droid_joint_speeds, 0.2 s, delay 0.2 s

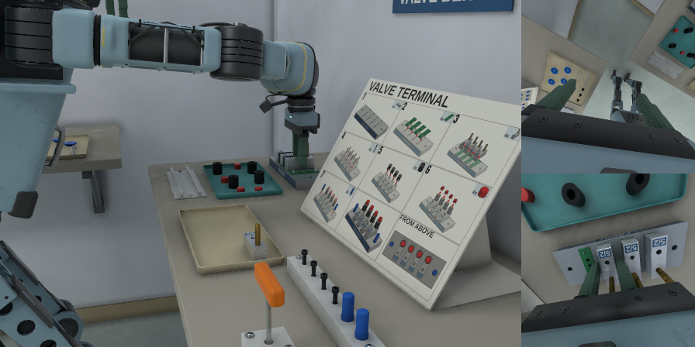R joints 107 17 -99 55 -89 79 53, 633 -156 48, 0 0 -100, 26 97 0, 29. L joints 10 127 45 121 -44 92 -129, 330 279 391, 0 0 -100, 0 -100 0, 110. Torso joints 441. Base. Camera -84 -1206 381, 48 83 -28, 87 -50 -1

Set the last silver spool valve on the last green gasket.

[0.16, 0.07, 0.05, 0.14, 0.05, 0.15, 0.06, 0.73, 0.01, 0.00, 0.00, 0.01, 0.00, 0.00, 0.00, 0.00, 0.000, 0.000, 0.000, 0.00]
